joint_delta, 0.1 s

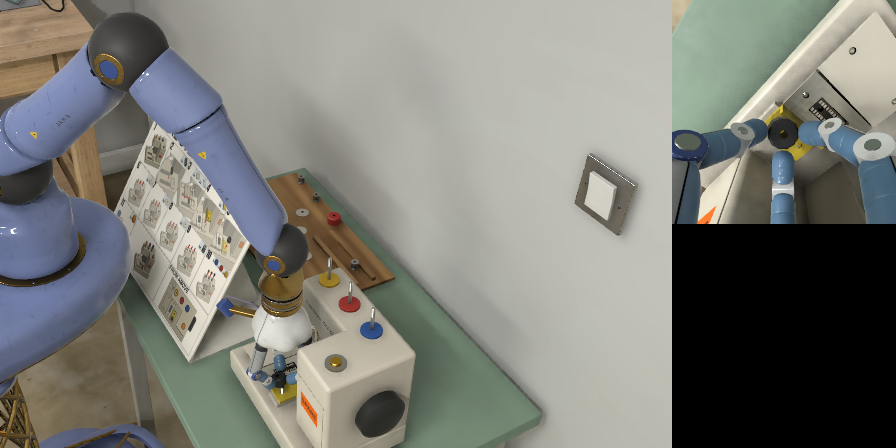R joints 68 39 5 111 -7 31 -58, 253 -389 100, 0 0 -100, 100 -1 0, 24, tips 0 -23 146, 18 12 146, -14 7 146. Torso joints 572. Base. Camera -289 -1026 1037, 57 56 -61, 72 -69 4

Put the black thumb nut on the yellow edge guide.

R485486490522513491536520t500489501i510505501m486508501
